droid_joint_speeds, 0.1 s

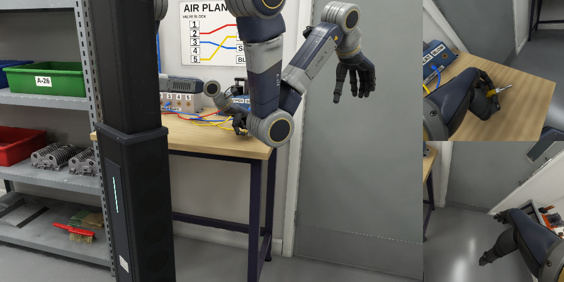R joints 9 15 10 126 9 -105 -14, 417 -267 1071, 0 0 -100, 100 0 0, 96, tips 15 -12 123, 21 106 124, 4 106 125, -13 107 122, -28 104 102. L joints 89 29 -119 96 24 -42 31, 427 118 854, -4 -31 -95, -99 10 1, 4, tips 18 -33 106, 19 -59 107, 6 -45 63, -10 -41 57, -22 -42 51. Torso joints 708. Base. Camera -486 -710 1276, 62 70 -34, 75 -67 -1

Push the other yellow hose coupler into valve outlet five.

[0.00, 0.00, 0.00, 0.00, 0.00, 0.00, 0.00, 0.00, 0.000, 0.000, 0.000, 0.000, 0.000, 0.000, 0.000, 0.000, 0.000, 0.000, 0.000, 0.000, 0.000, 0.000, 0.000, 0.14, 0.06, 0.08, 0.21, -0.02, -0.21, 0.13, 1.00, 0.011, -0.067, -0.046, 0.010, 0.060, -0.046, 0.000, 0.000, 0.000, 0.000, 0.000, 0.000, 0.000, 0.000, 0.000, 0.000, 0.000, 0.000, 0.00]
